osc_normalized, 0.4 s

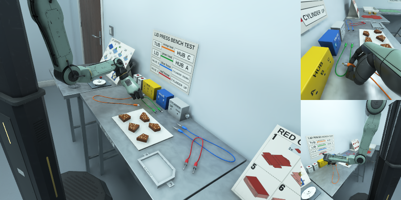R 518 -218 33, 46 -27 -85, -62 -78 -9, 0, tips 23 42 128, 25 68 130, 8 54 76, -13 51 68. Base. Camera -461 -766 641, 79 38 -49, 48 -88 8

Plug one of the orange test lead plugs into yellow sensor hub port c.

[0.106, -0.087, -0.002, 0.072, 0.022, 0.164, 1.00, 0.004, -0.010, 0.006, -0.002, 0.008, 0.007, 0.000, 0.000, 0.000, 0.000, 0.000, 0.000, 0.000, 0.000, 0.000]
